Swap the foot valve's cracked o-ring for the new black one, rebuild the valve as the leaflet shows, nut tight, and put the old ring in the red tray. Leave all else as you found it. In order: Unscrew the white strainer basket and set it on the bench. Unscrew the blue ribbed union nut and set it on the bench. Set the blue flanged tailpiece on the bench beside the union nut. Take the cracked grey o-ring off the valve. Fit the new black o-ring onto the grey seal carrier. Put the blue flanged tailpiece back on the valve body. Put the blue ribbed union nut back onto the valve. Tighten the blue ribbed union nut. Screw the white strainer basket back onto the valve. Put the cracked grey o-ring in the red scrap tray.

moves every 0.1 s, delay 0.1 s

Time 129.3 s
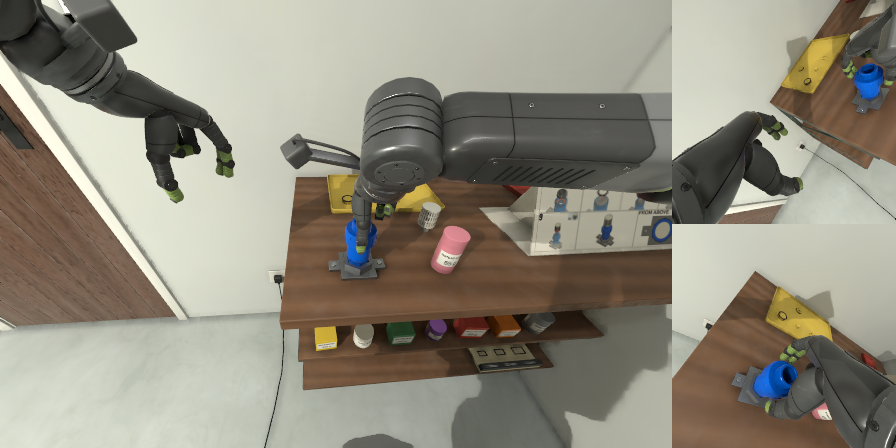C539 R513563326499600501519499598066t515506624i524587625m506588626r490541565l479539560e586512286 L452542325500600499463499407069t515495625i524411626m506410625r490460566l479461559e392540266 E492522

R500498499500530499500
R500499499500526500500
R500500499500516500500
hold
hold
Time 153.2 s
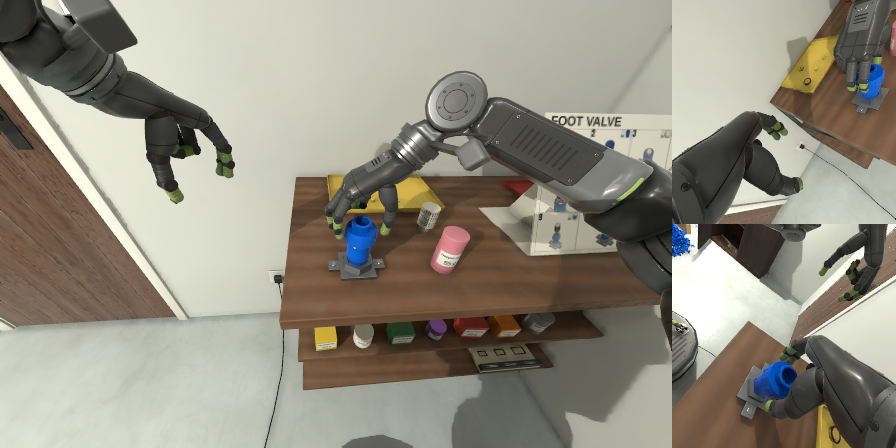C539 R514562327500600499400500504066t515506625i524587626m506588625r490541566l478539559e600535289 L452542325500600499463499407069t515495625i524411626m506410625r490460566l479461559e392540266 E492522

R500498499501542500500
R500499498500544501500
R499498498500544501500e501477490
R499499499500544500500
R499498499500543500500
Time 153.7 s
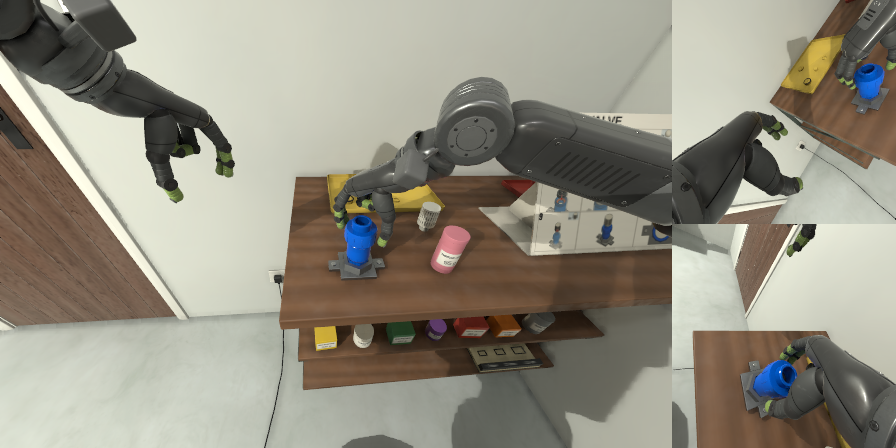C539 R513562326499600500429499571066t515506625i524587626m506588625r490541566l478539559e603526284 L452542325500600499462499407069t515495625i524411626m506410625r490460566l479461559e392540266 E492522

R499499499500543500500e481475501
R500499499500542500500
R500498499500541500500
R500498499500539500500e469479505
R500498499500538500500
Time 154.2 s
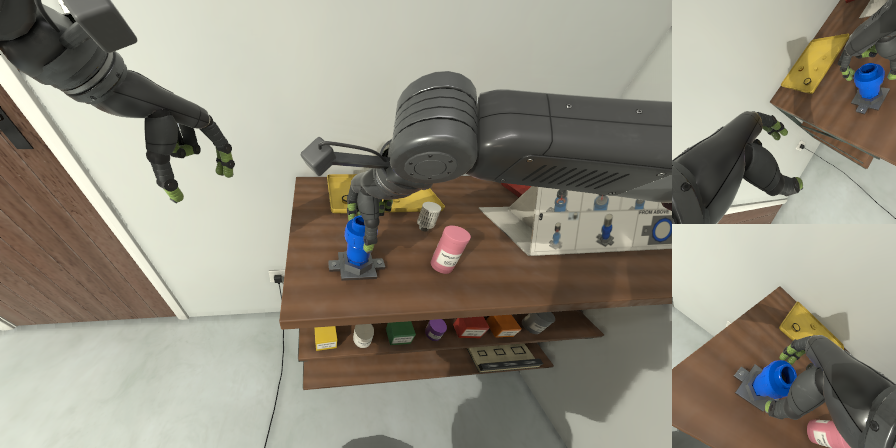C539 R513562326499600501493499600066t515506625i524587626m506588625r490541566l478539559e592514284 L452541325500600499463499407069t515495625i524411626m506410625r490460566l479461559e392540266 E492522

R501499499500535499500
R500499500500533500500
R500500499500529500500e471489505
R500500499500526500500
R500498499500517499500
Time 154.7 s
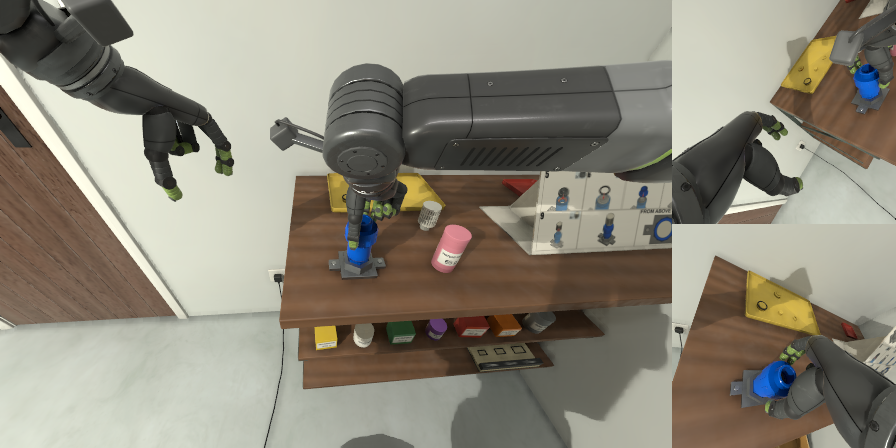C539 R512562326500600501546499589066t515506625i524587626m506588625r490541566l478539559e578508286 L452541325500600499462499407069t515495625i524411626m506410625r490460566l479461559e392540266 E492522

hold
hold
hold
hold
R501500499t500504500i500497500m500497500
Rt500503500i500499500m500498500
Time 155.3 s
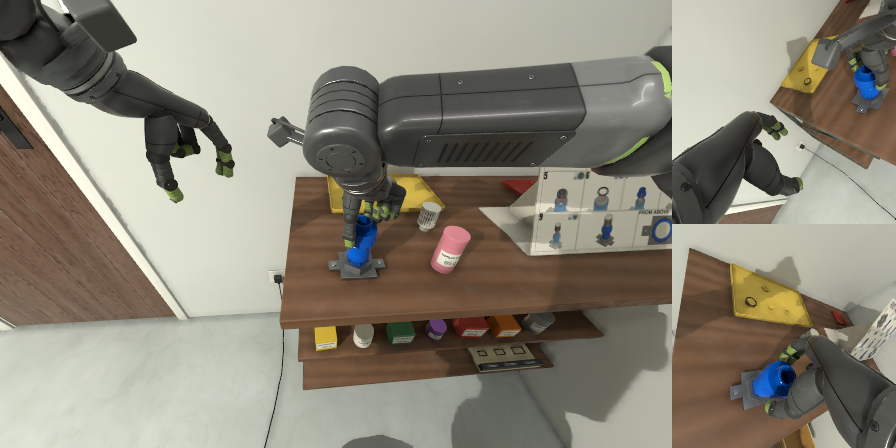C539 R512562326500600501552499586066t515506625i524587626m506587625r490541566l478539559e576508287 L452542325500600499463499407069t515495625i524411626m506410625r490460566l479461559e392540266 E492522

Rt500501500i500499500m500498500
Rt500503500i500496500m500495500
hold
Rt499503500i500496500m500495500
Rt499504500i500495500m500495500
